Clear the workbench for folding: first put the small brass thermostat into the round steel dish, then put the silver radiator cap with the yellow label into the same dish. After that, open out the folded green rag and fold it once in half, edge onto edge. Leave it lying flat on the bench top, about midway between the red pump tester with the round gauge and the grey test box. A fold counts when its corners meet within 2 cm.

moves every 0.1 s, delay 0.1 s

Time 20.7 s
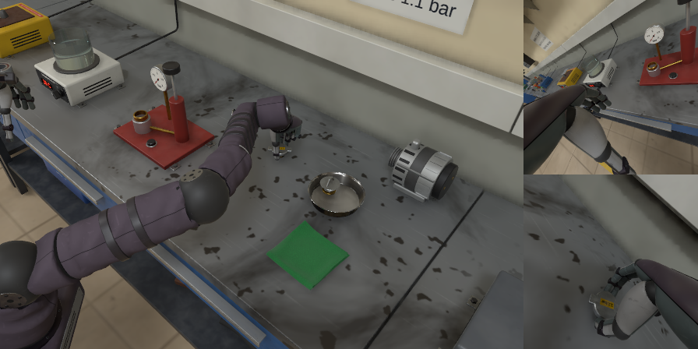C543 R514706501503600505532494594045t515509640i524570641m506569641r491534562l478534555e471639386 L354655467500600499504499400114t515524637i521391641m504391641r487390636l472389618e280581388

R510448486500501500500
R518450475500504500500r500501497l499501498
R525462462500507500500
R531477451500509500500t500511499r500502498l499501499
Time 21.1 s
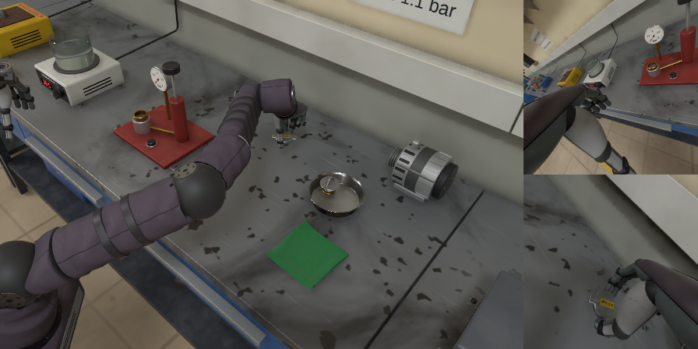C543 R518691496503600506535494594045t515509640i524570641m506569641r491535558l477535552e470632381 L354655467500600499504499400114t515524637i521391641m504391641r487390636l472389618e280581388

R533488445500510500500
R535494442500510500500
R536496442500510500500
R537496443500511500500
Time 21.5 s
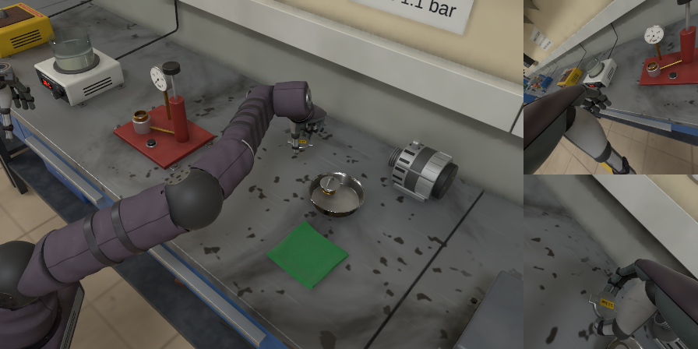C543 R529687478504600505545494589045t515509640i524570641m506569641r491537557l477535552e470627369 L354655467500600499504499400114t515524637i521391641m504391641r487390636l472389618e280581388

R537496445500511500500
R537497447500510500500
R535501451500508500500
R531507458
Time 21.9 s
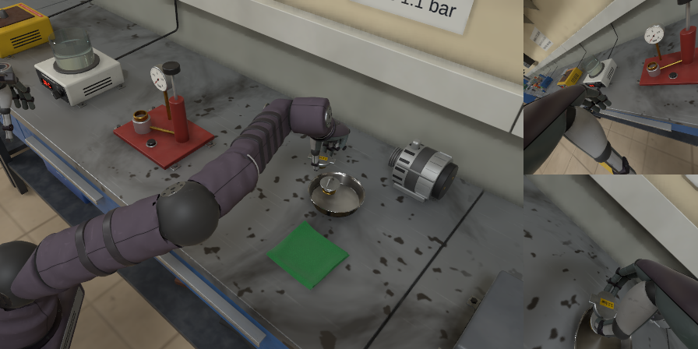C543 R542686460504600505555493583045t515509640i524570641m506569641r491537557l477535552e469626360 L354655467500600499504499400114t515524637i521391641m504391641r487390636l472389618e280581388

R524510465
R519511472
R513508479
hold
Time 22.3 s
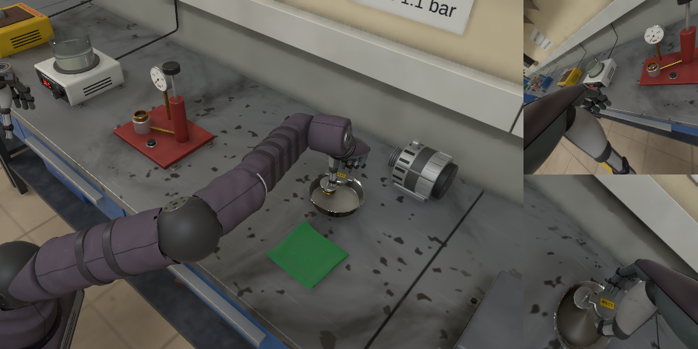C543 R550690449504600505557493582045t515509640i524570641m506569641r491537557l477535552e471629356 L354655467500600499504499400114t515524637i521391641m504391641r487390636l472389618e280581388

R502501494
hold
R499499498500501500500
hold
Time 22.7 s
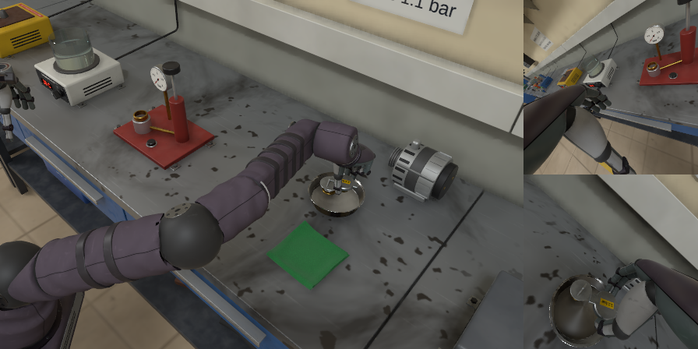C543 R551691447504600505557494582045t515509640i524570641m506569641r491537557l477535552e471629355 L354655467500600499504499400114t515524637i521391641m504391641r487390636l472389618e280581388

hold
R499498499
R499499499
R500506498
R500514496
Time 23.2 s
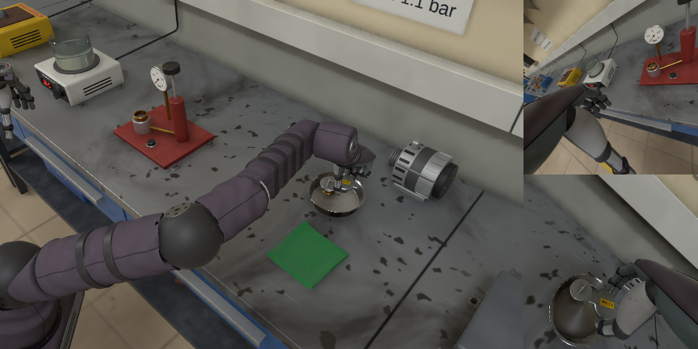C543 R551691447504600505558494581045t515509640i524570641m506569641r491537557l477535552e471629355 L354655467500600499504499400114t515524637i521391641m504391641r487390636l472389618e280581388

R500521496
R500523497
R500524498
R499522498
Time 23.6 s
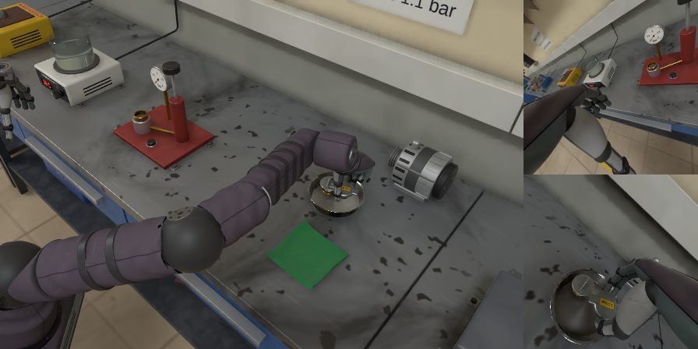C543 R552698446504600505558494581045t515509640i524570641m506569641r491537557l477535552e472632355 L354655467500600499504499400114t515524637i521391641m504391641r487390636l472389618e280581388

R499518498
R498514498
hold
R498503499t500508499i500495499m500496499
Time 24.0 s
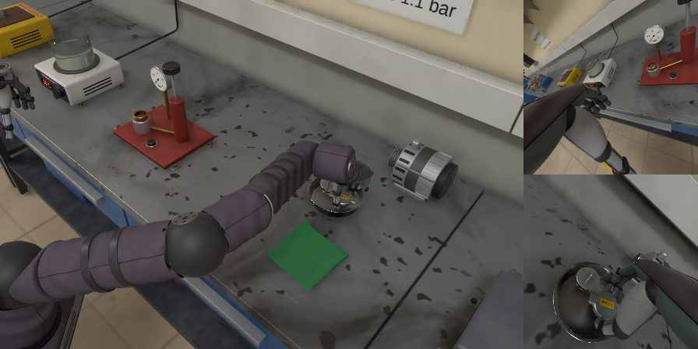C543 R552704446504600505558494581045t515509640i524570641m506569641r491537557l477535552e472634354 L354655467500600499504499400114t515524637i521391641m504391641r487390636l472389618e280581388

R499500499t500503500i500498500m500499500
Rt500499500i500501500m500501500
Rt500497500i499503500m500503500
Rt500495500i500505500m500505500
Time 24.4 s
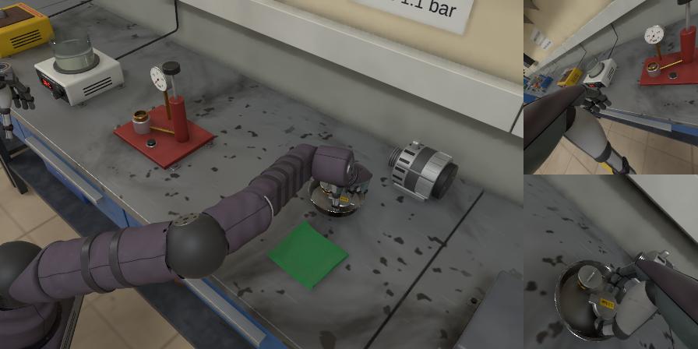C543 R552705446504600505558494581048t515508640i524572641m506571641r491537557l477535552e472634354 L354655467500600499504499400114t515524637i521391641m504391641r487390636l472389618e280581388

Rt500490500i500512500m500513500r500498505l501498505
Rt500494500i500509500m500510500r500496508l501497507
Rt500497500r500497509l501497508
Rr500499507l500499505
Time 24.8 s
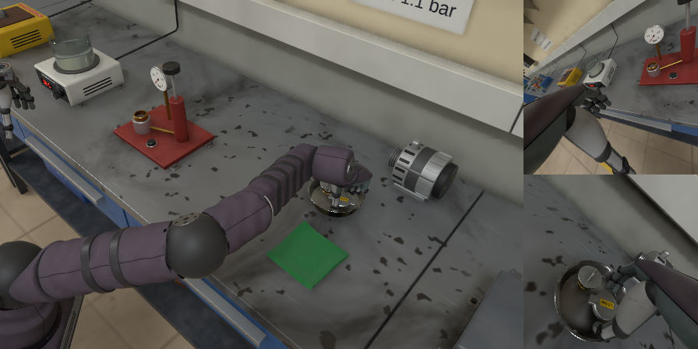C543 R552705446504600505558494581065t515503640i524582641m506582641r491534563l478533557e472634355 L354655467500600499504499400114t515524637i521391641m504391641r487390636l472389618e280581388

Rt500497500r500499505l500499504
hold
Rt499496499
hold
